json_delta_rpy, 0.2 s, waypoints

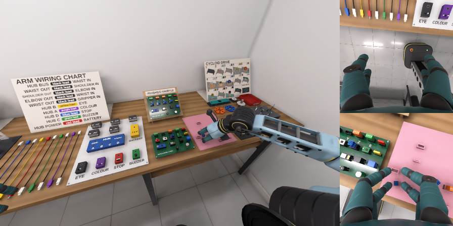R 421 -325 858, 51 14 -85, 25 -97 -1, 19, tips 19 -18 131, 19 18 131, -19 18 131, -19 -17 131. L 333 359 991, 0 0 -100, 0 -100 0, 112, tips 19 66 131, 19 -66 131, -19 -66 131, -19 66 131. Base. Camera 132 -30 1303, 72 -27 -63, -35 -94 0

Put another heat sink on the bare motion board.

{"right": {"position": {"x": -0.1, "y": 0.3, "z": -11.5}, "rotation": {"roll": -0.5, "pitch": 0.2, "yaw": -0.5}, "thumb": {"thumb_x": 0.0, "thumb_y": 0.2, "thumb_z": 0.3}, "index": {"index_x": 0.0, "index_y": -0.2, "index_z": -0.2}, "middle": {"middle_x": 0.0, "middle_y": 0.1, "middle_z": -0.1}, "ring": {"ring_x": 0.0, "ring_y": -0.8, "ring_z": 0.2}}, "left": {"position": {"x": 0.0, "y": -0.2, "z": 0.0}, "rotation": {"roll": 0.0, "pitch": 0.1, "yaw": 0.0}}}
